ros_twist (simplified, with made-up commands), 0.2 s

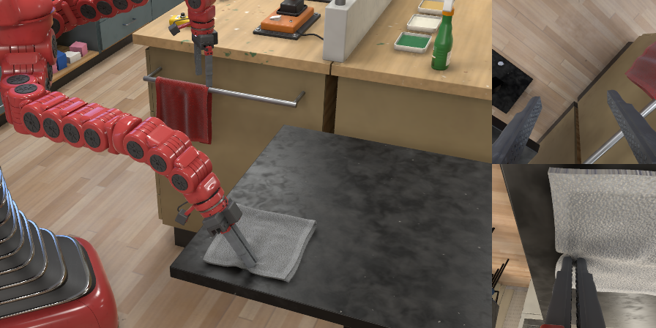R 451 -798 770, 41 -37 -83, 67 74 0, 4. L 592 -106 891, 0 0 -100, 0 100 0, 80. Camera -1 -1878 1702, 33 80 -51, 93 -38 0

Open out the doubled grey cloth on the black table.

right_twist: {linear: {x: 0.006, y: 0.006, z: 0.061}, angular: {x: 0.00, y: 0.00, z: 0.00}}
right_gripper: {position: 0.005}
left_twist: {linear: {x: 0.000, y: 0.000, z: 0.000}, angular: {x: 0.00, y: 0.00, z: 0.00}}
left_gripper: {position: 0.080}
